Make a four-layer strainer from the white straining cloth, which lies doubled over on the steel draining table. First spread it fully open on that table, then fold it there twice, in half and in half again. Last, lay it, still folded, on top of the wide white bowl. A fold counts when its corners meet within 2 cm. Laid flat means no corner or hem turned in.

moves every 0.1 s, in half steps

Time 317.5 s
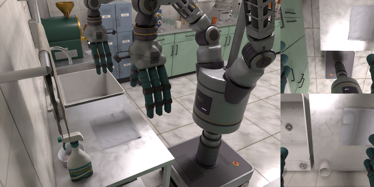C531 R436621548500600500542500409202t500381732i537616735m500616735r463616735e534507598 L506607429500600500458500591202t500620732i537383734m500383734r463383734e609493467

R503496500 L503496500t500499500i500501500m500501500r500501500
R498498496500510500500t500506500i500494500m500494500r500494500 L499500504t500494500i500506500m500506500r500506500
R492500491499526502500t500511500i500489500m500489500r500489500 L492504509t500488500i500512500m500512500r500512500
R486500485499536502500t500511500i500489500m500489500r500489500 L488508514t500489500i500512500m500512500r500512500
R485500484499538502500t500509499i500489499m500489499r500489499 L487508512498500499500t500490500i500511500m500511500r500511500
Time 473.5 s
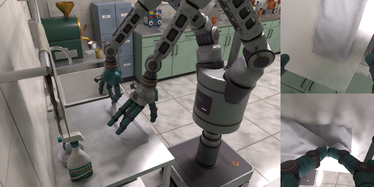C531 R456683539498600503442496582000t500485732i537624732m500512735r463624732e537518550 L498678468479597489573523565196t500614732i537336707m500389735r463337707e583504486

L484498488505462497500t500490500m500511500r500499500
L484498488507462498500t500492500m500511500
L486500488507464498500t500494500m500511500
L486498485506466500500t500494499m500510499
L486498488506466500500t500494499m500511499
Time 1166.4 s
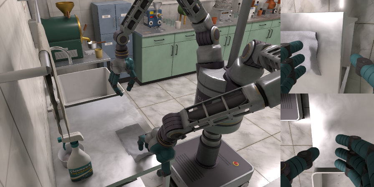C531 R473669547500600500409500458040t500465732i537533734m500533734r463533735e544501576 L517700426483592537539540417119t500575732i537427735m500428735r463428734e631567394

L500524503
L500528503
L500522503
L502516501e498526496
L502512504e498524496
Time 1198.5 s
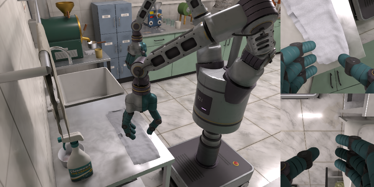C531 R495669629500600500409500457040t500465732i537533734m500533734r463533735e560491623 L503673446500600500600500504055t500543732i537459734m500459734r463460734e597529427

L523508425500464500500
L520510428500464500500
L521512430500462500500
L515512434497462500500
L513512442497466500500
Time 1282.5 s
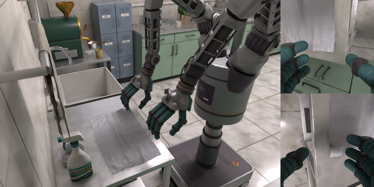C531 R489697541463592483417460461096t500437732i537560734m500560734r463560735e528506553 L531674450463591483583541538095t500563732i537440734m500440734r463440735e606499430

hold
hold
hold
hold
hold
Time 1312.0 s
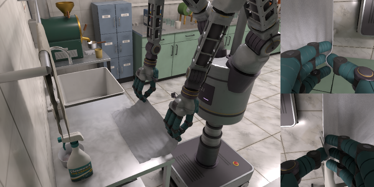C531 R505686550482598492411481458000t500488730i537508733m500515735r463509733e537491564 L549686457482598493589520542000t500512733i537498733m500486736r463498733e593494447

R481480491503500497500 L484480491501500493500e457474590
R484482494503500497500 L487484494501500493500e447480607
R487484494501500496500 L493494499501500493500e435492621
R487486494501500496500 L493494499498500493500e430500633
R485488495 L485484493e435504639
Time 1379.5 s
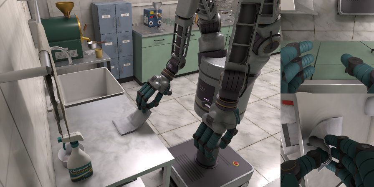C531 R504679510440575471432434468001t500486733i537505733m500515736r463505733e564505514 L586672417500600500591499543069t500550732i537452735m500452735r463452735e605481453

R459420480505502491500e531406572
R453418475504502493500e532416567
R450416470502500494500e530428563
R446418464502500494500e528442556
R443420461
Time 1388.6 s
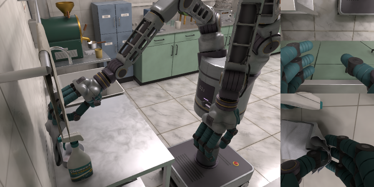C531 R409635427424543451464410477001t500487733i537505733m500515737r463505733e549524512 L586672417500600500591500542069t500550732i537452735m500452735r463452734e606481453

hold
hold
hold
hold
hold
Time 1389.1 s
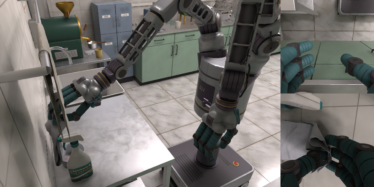C531 R409635426424543450464410477001t500487733i537505733m500515737r463505733e548524512 L586672417500600500591500542069t500550732i537452735m500452735r463452734e606481453

hold
hold
hold
hold
hold
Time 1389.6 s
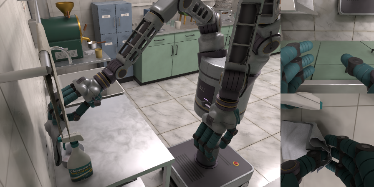C531 R409635427424543450464410477001t500487733i537505733m500515737r463505733e548524512 L586672417500600500591500542069t500550732i537452735m500452735r463452734e606481453

hold
hold
R493494499504500495500
R485492495508500488500
R482490493509500487500
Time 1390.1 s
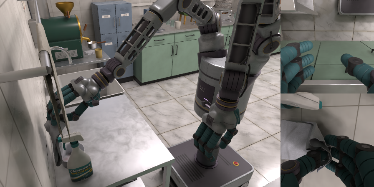C531 R407635426426547452461412474001t500487733i537505733m500515737r463505733e547524513 L586672416500600500591500542069t500550732i537452735m500452735r463452734e606481453

R484492497509500487500
R488492495506500490500
R490490496505500491500
R493492499504500493500
R494492500502498494500
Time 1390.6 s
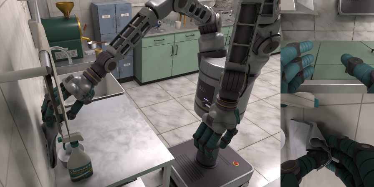C531 R404634424431557456452418469001t500487733i537505733m500515737r463505733e543525516 L586672417500600500591500542069t500550732i537452735m500452735r463452734e606481453

R497494503501498496500
R497494503
hold
R502496501500500500500
hold
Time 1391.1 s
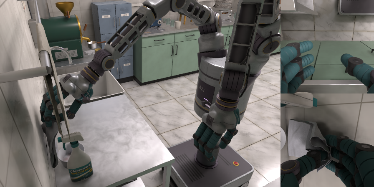C531 R403634424432559456451419468001t500487733i537505733m500515737r463505733e541525517 L586672417500600500591500542069t500550732i537452735m500452735r463452734e606481453

hold
hold
hold
hold
R502494504
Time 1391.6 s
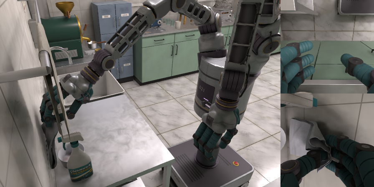C531 R403634424432559456451419468001t500487733i537505733m500515737r463505733e541525517 L586672417500600500591500542069t500550732i537452735m500452735r463452734e606481453

hold
hold
hold
hold
hold
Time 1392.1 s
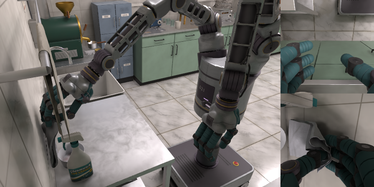C531 R403634424432559456451419468001t500487733i537505733m500515737r463505733e541525517 L586672417500600500591500542069t500550732i537452735m500452735r463452734e606481453

hold
hold
hold
hold
hold
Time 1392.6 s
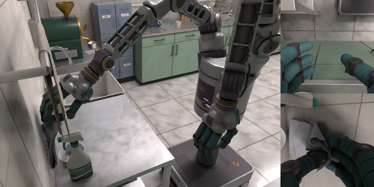C531 R403634424432559456451419468001t500487733i537505733m500515737r463505733e541525517 L586672417500600500591500542069t500550732i537452735m500452735r463452734e606481453

hold
hold
hold
R502510504
R503524503
R502534504
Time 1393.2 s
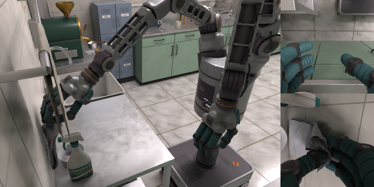C531 R403637424432559456450419468001t500487733i537505733m500515737r463505733e541527517 L586672417500600500591500542069t500550732i537452735m500452735r463452734e606481453

R500530503
R502528504
R503524503
R503524505
R503524505
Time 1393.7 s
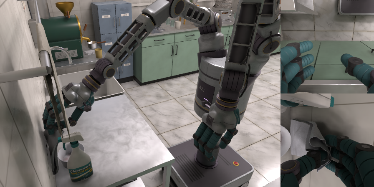C531 R403645424432559456451419468001t500487733i537505733m500515737r463505733e540532515 L586672417500600500591500542069t500550732i537452735m500452735r463452734e606481453

R508522507499502502500
R512520508497502503500
R518516510497502503500
R521512513497504503500
R526508512
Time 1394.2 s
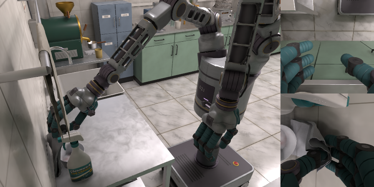C531 R406651425430557456452418470001t500487733i537505733m500515737r463505733e542534512 L586672417500600500591500542069t500550732i537452735m500452735r463452734e606481453

R531508516500504503500
R534506522499504504500
R538504520497506503500
R524500515
hold
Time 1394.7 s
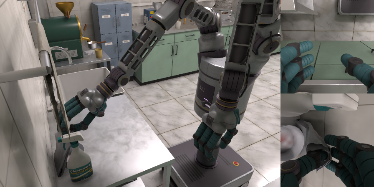C531 R414653429428554457453416474001t500487733i537505733m500515737r463505733e550531507 L586672417500600500591500542069t500550732i537452735m500452735r463452735e606481453

hold
R500496503
hold
R503494503502500501500
hold
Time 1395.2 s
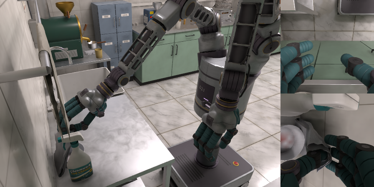C531 R414653429428554458453416473001t500487733i537505733m500515737r463505733e551531506 L586672417500600500591500543069t500550732i537452735m500452735r463452734e606481453

R500496503
hold
hold
hold
hold
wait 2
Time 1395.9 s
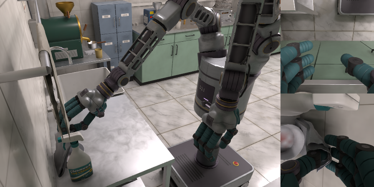C531 R414653429427555458453416472001t500487733i537505733m500515737r463505733e551531506 L586672417500600500591500542069t500550732i537452735m500452735r463452734e606481453

R516502512499502502500
R531508519497502503500
R540514521497502503500
R537514519497504503500
R534518519499504504500
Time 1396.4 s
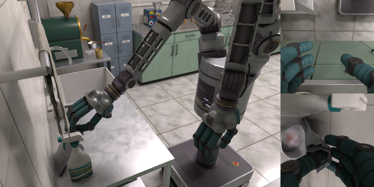C531 R422657433425552458454415475001t500487733i537505733m500515737r463505733e556530503 L586672417500600500591500542069t500550732i537452735m500452735r463452734e606481453

R532520518498504506500
R530522518498504506500
R530524518498504506500
R531528516498504506500
R528532516496504507500e532546467
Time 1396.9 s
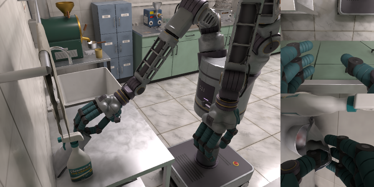C531 R430664437422547459458412479001t500487733i537505733m500515737r463505733e562535497 L586672417500600500591500542069t500550732i537452735m500452735r463452734e606481453

R527532515496504507500
R525532514498504509500
R521532513498504509500
R519530511496504507500
R518530510496502507500
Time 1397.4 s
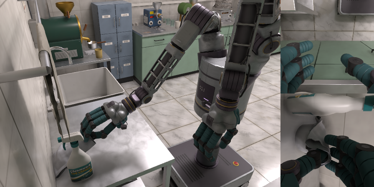C531 R435673439418540460463409483001t500487733i537505733m500515737r463505733e569545491 L586672416500600500591500542069t500550732i537452735m500452735r463452734e606481453

R518530510496502507500
R513530509496502507500
R512528508496502507500
R510526506496502507500
R509522505498500506500
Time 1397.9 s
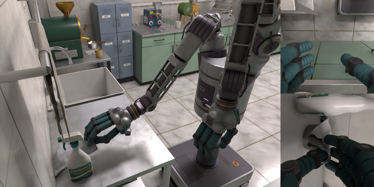C531 R438681440415534460469406486001t500487733i537505733m500516737r463505733e572556487 L586672416500600500591500542069t500550732i537452735m500452735r463452734e606481453

R506520505499500504500
R505518507499500504500
R506516505
R505512504497500503500
R502506501
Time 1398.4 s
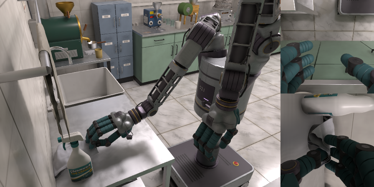C531 R439686441414531460472405487001t500487733i537505733m500516737r463505733e572563486 L586672417500600500591500542069t500550732i537452735m500452735r463452734e606481453

hold
R500494503
hold
hold
hold
hold
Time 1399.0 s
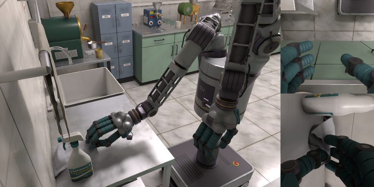C531 R439686441414531460472405487001t500487732i537505733m500516737r463505733e572564486 L586672417500600500591500542069t500550732i537452735m500452735r463452734e606481453

R493470499503498497500e497478503
R486444498502498494500e492450509 Le490506499
R483432498504496493500e484434515
R488448505504496493500e483444517
R489464506502496494500
